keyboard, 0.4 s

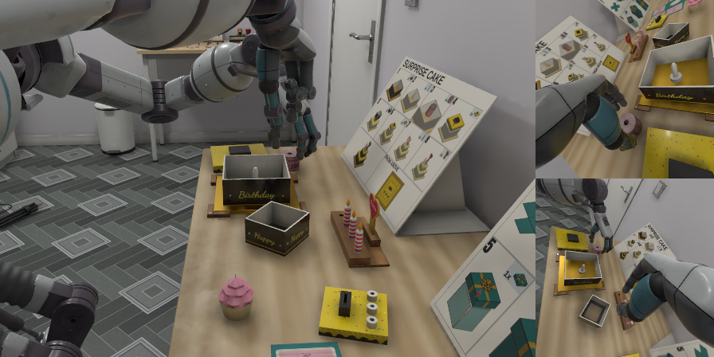R 29 215 743, 0 100 0, 56 0 83, 13, tips 21 35 153, 23 82 155, 9 54 93. L 53 399 1104, 0 100 0, -69 0 72, 70, tips 22 -13 153, 30 -103 155, 6 -103 155. Base. Camera 1239, 0 40 92, 100 0 0

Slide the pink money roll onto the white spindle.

R> x1 L> f15 w1
